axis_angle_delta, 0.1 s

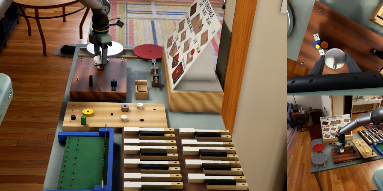R 459 380 860, -1 0 -100, 50 -86 0, 54. Base. Camera 542 -1275 1673, 5 86 -51, 100 -4 5

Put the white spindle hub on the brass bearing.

position: 0.0 0.0 -0.2; gripper: 4.4
base: 0.0 0.0 0.0
